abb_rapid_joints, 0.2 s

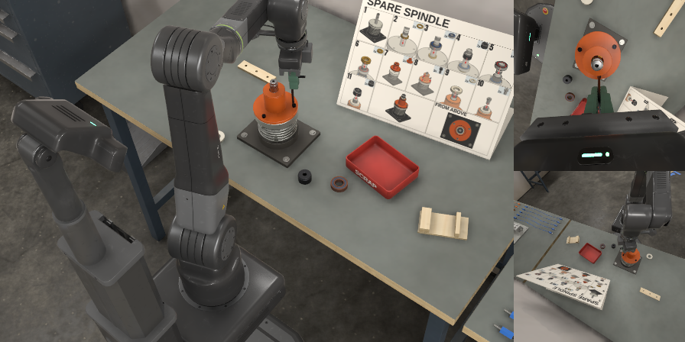R joints -20 19 85 0 76 79, 489 84 204, 0 0 -100, 86 51 0, 4. Torso joints 421. Base. Camera -405 -671 1349, 43 45 -78, 64 -77 -9
MoveAbsJ [-19.7,19.2,85.0,-0.2,75.7,79.1], vmax, fine, tool0;
g_MoveTo 4.4;
Set_torso [421.0];
Set_base [0.0,0.0,0.0];

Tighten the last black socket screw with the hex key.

MoveAbsJ [-19.8,19.4,84.7,-0.1,75.6,51.2], vmax, fine, tool0;
g_MoveTo 0.1;
Set_base [-0.1,0.0,0.0];
